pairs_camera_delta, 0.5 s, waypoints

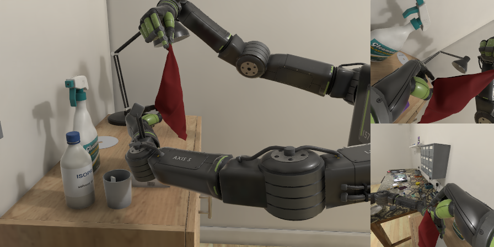R -45 -192 759, 27 90 -34, -68 -8 -73, 0, tips 13 41 124, 16 52 126, 7 45 63, -10 43 56, -22 42 51. L -74 -37 825, 51 -44 74, 86 15 -50, 11, tips 15 -29 124, 15 -65 126, 6 -43 74, -10 -40 66, -22 -39 60. Camera 405, 0 -95 -32

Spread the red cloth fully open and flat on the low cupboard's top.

R: thumb thumb_x=+3 thumb_y=+13 thumb_z=-4 index index_x=+2 index_y=-13 index_z=-5 middle middle_x=+0 middle_y=+0 middle_z=+0 ring ring_x=+0 ring_y=+0 ring_z=+0 little little_x=+0 little_y=+0 little_z=+0 | L: position x=+3 y=-3 z=+8 rotation rx=+0.0 ry=-0.1 rz=+0.4 grip=+1 thumb thumb_x=+0 thumb_y=+1 thumb_z=+0 index index_x=+0 index_y=+0 index_z=+0 middle middle_x=+0 middle_y=+0 middle_z=+0 ring ring_x=+0 ring_y=+0 ring_z=+0 little little_x=+1 little_y=+0 little_z=+0
